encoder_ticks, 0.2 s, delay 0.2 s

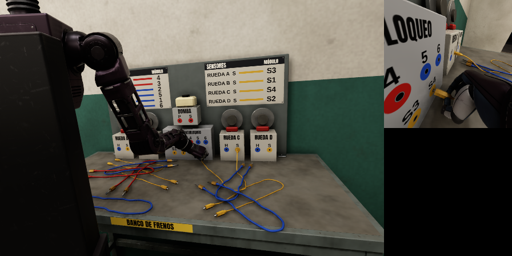R joints 12 12 21 68 -37 -57 116, 454 -470 26, 52 -20 -83, -37 -93 0, 0, tips 13 30 90, 15 47 92, 5 38 52, -8 36 47, -18 35 43. Torso joints 883. Base. Camera -575 -319 423, 97 -11 -22, -13 -99 -7
2182,2181,2283,2823,1622,1394,3365,0,13,30,90,15,47,92,5,38,52,-8,36,47,-18,35,43,883,0,0,2048

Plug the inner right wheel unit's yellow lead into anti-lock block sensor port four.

2202,2185,2279,2799,1617,1401,3369,0,17,44,82,19,32,82,5,38,52,-8,36,47,-18,35,43,883,0,0,2048
